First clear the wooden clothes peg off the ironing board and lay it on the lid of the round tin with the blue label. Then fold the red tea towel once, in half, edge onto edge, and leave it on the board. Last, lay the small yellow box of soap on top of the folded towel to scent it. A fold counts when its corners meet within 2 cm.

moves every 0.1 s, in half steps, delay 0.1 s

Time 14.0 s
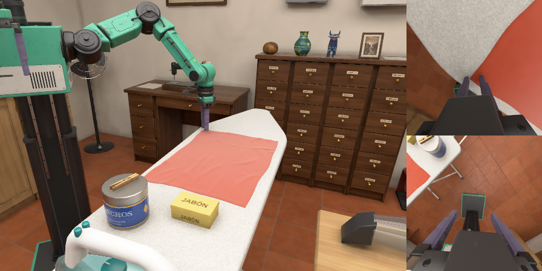C523 R382528416500600500407500463080e308479407 L504604521499600500535500406024e450494529

hold
L498506501500498500500
hold
hold
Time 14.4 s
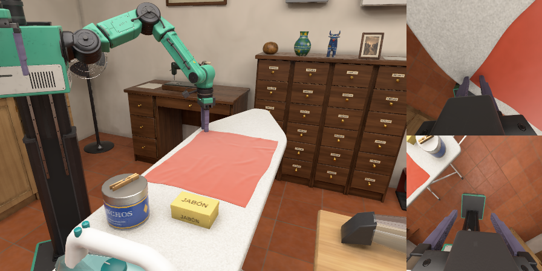C523 R381528416500600500407500463080e309479407 L504605521500600500535499406024e450495529

L499502498501500502490
L500502494501500502490
L501502491500500500490
L501500491500500500493
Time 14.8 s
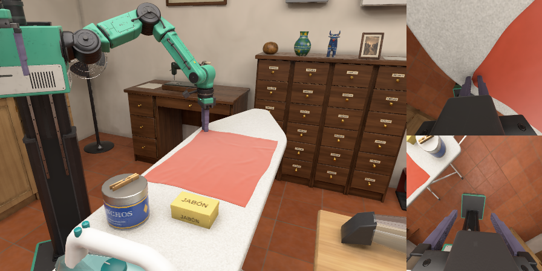C523 R382528416500600500407500463080e309479407 L505605520500600500535500406012e450495529

L501500491500500500494
L501502493
hold
L500500494
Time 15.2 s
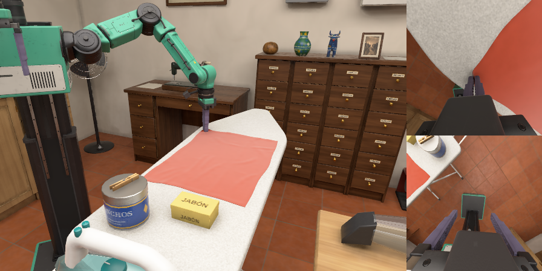C523 R381528416500600500407500463080e309479407 L505605519500600500536500407003e450495528

L498490490
L495478483
L493464479
L494454474
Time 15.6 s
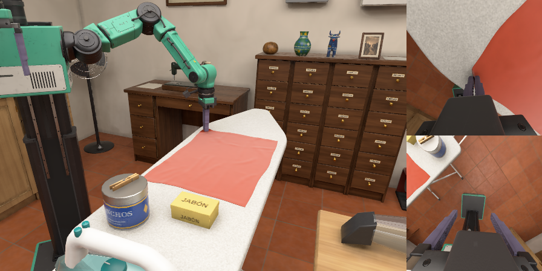C523 R382528416500600500407500463080e308479407 L505602516500600500535500406003e449492529

L492456475
L493466479
L497480488
hold
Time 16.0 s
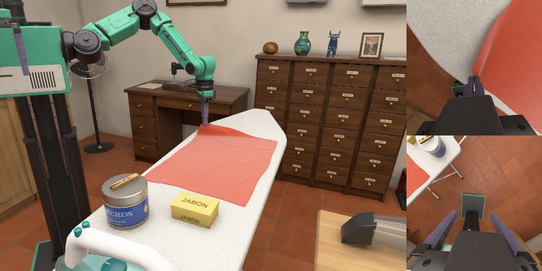C523 R382528416500600500407500463080e308479407 L504594511500600500535500407003e447489529

hold
hold
hold
L485482485500512500500
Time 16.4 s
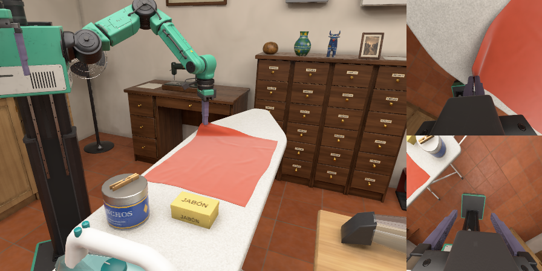C523 R382528416500600500407500463080e308479407 L504593511500600500535500406003e447489529

L476466469500522500500
L469454457500530500500
L463448448500534500500
L462450444500538500500
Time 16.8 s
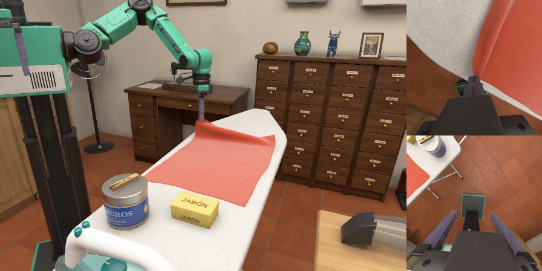C523 R382528416500600500407500463080e308479407 L499585502500600500515500401003e442484530

L461456442498538501500
L462464440498538501500
L463470435498536501500
L464476433500536500500
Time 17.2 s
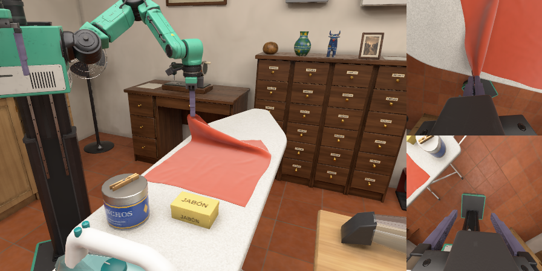C523 R382528416500600500407500463080e309479407 L490576487501600500484500401003e440481531

L462482429501538502500
L461490427499538503500
L461494427498536501500
L461498425498536501500
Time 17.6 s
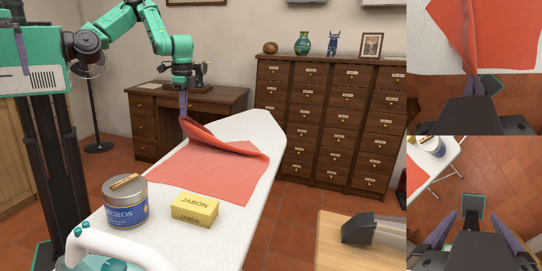C523 R382528416500600500407500463080e309479407 L482574471500600500457500409003e443483528

L461500425500538500500
L462504425498538501500
L464510428498538501500e538530467
L465518432498536501500
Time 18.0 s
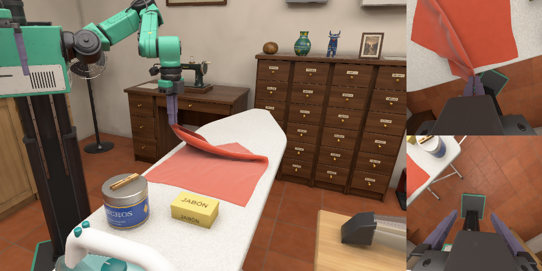C523 R382528416500600500407500463080e308479408 L476576457500600501436500423003e451489522

L469528435498536501500
L470538439497538499500
L472546442497538499500
L473552444499538498500
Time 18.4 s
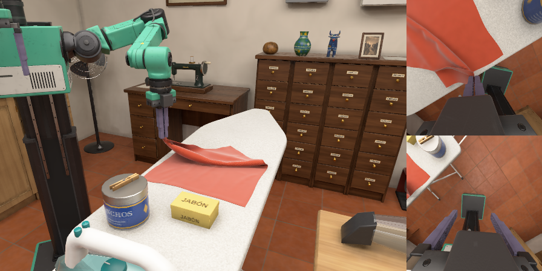C523 R382528416500600500407500463080e309479408 L470584443500600500417500443003e460503515

L473556446500536500500
L476552453498530501500
L480546461497522499500
L481540465498512496500
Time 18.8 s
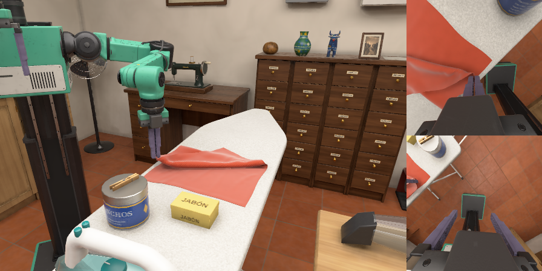C523 R382528416500600500407500463080e308479408 L465596432499600500407499464003e462530508

L481534469
L482530473
L486524477500500500523
L492512486
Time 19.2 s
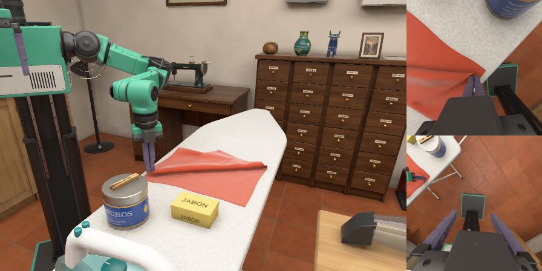C523 R382528416500600500407500463080e308479408 L462602427500600501406500465003e460541501

hold
hold
hold
hold
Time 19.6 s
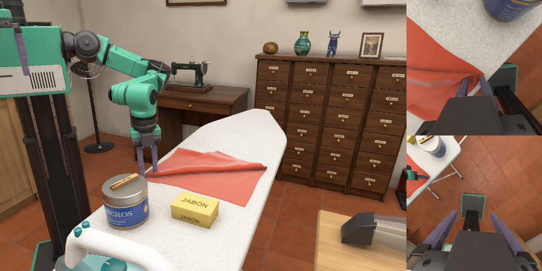C523 R382528416500600500407500463080e309479408 L462603426500600500406500465026e460542501

L496496502
L485494495
L473492492
L468496491
L468504491
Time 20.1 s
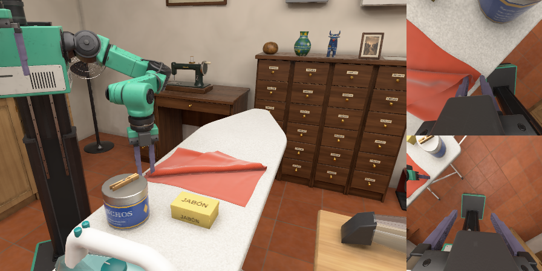C523 R382528416500600500407500463080e309479408 L458602425500600500406500465026e459543499

L475512493
L483514496
L491510499
hold
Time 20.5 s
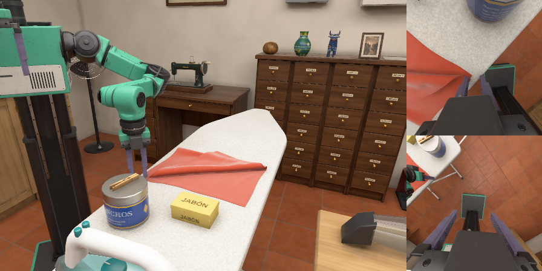C523 R382528416500600500407500463080e309479408 L454604423500600500406500465026e458546498

hold
hold
L496480502
L499454503
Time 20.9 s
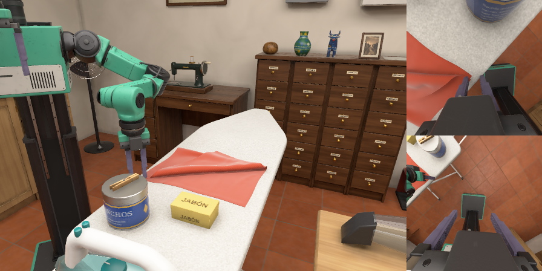C523 R382528416500600500407500463080e309479408 L454603423500600500406500465026e458545498

L510432509500498500500
L520426518500492500500
L531444524500480500500
L540470529500470500500
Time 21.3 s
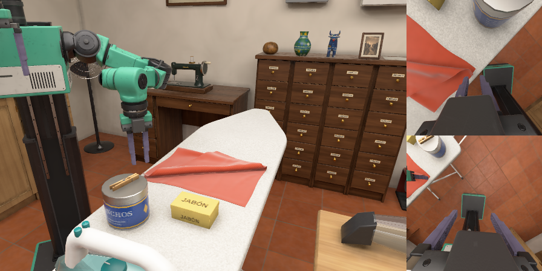C523 R382528416500600500407500463080e309479408 L459590426500600500409500458026e461539500

L549486534500464500500
L555494538500464500500
L557498539500464500500
L557496539500464500500
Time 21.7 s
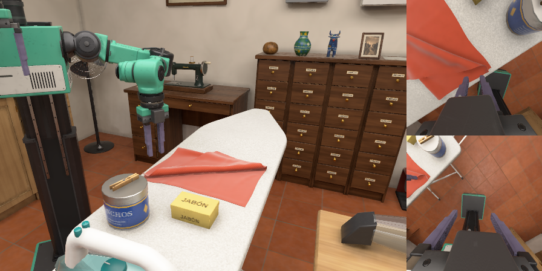C523 R382528416500600500407500463080e308479408 L470588434500600500423500436026e463528508

L555496540500464500500
L555496540500464500500
L555494540500464500500e495432504
L555494540500464500500e493456505
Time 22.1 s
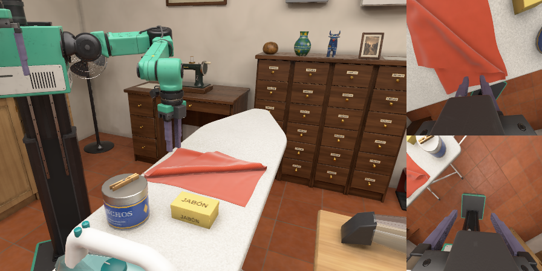C523 R382528416500600500407500463080e308479408 L484588443499600500446499416026e462510511

L555496540499464498500e494472507
L556496542501464497500e496484506
L555496540502466499500e498490501
L555498540500466500500e498494501
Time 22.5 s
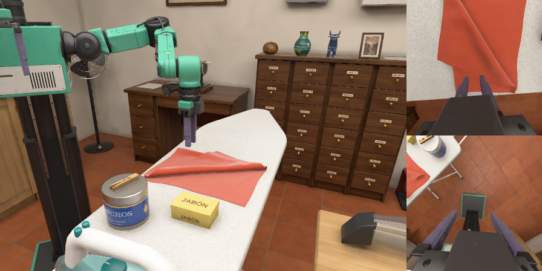C523 R382528416500600500407500463080e308479408 L497588451500600500470500404026e461505513

L555496540500464500500
L557494539501464497500
L555498540501464497500
L555498540500464500500
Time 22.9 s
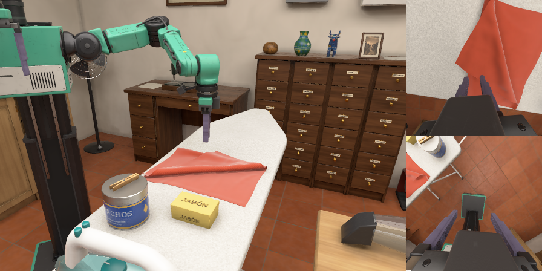C523 R382528416500600500407500463080e308479408 L508587458500600500494500400026e461505513

L552496537500466500500
L546496533501470497500
L534496525501478497500
L519498516500486500500
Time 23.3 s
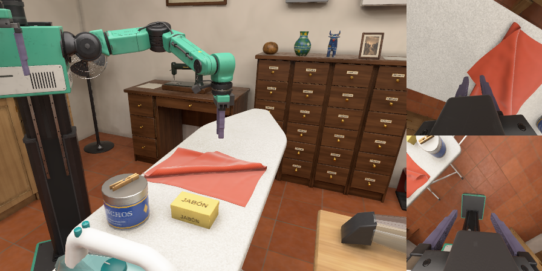C523 R382528416500600500407500463080e308479408 L519587465500600500517500401026e462510512

L508498508
L500498504501498497500
hold
hold
